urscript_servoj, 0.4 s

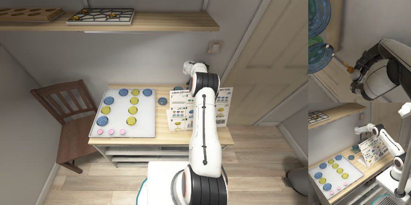R joints 8 61 59 -92 49 -2, 850 -323 159, -10 -93 -34, 94 2 -34, 28, tips 21 40 177, 33 89 178, 9 90 178, -14 61 80, -31 59 73. Torso joints 586. Base. Head 0 50. Camera 20 155 828, 64 0 -77, 0 -100 0
servoj([0.1337, 1.0707, 1.0322, -1.6140, 0.8584, -0.0414])
rq_move(203)
set_thumb([0.021, 0.040, 0.177])
set_index([0.033, 0.089, 0.178])
set_middle([0.009, 0.090, 0.178])
set_ring([-0.014, 0.061, 0.080])
set_little([-0.031, 0.059, 0.073])
set_torso([0.586])
set_base([0.000, 0.000, 0.0000])
set_head([-0.0012, 0.8808])

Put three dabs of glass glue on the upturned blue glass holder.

servoj([0.0363, 1.0005, 1.0667, -1.3743, 1.0032, -0.3279])
rq_move(231)
set_thumb([0.022, 0.048, 0.175])
set_index([0.033, 0.086, 0.177])
set_middle([0.009, 0.087, 0.177])
set_ring([-0.014, 0.060, 0.082])
set_little([-0.030, 0.058, 0.075])
set_base([0.000, 0.000, -0.0001])
